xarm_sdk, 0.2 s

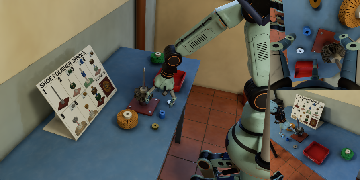R 383 102 98, 19 -3 -98, 97 -14 19, 114, tips 0 -65 147, 57 32 147, -56 33 147. Camera 56 994 815, 37 -73 -58, -89 -46 0
arm.set_servo_cartesian([383.2, 102.4, 97.8, 168.8, 0.0, 81.9])
arm.set_gripper_position(684)
arm.move_thumb(0.0, -65.2, 147.0)
arm.move_index(56.5, 32.5, 146.8)
arm.move_middle(-56.5, 32.6, 146.8)

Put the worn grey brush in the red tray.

arm.set_servo_cartesian([418.2, 88.5, 118.5, 157.7, 0.1, 81.3])
arm.set_gripper_position(700)
arm.move_thumb(0.0, -66.2, 146.9)
arm.move_index(58.0, 33.5, 146.4)
arm.move_middle(-58.0, 33.6, 146.4)
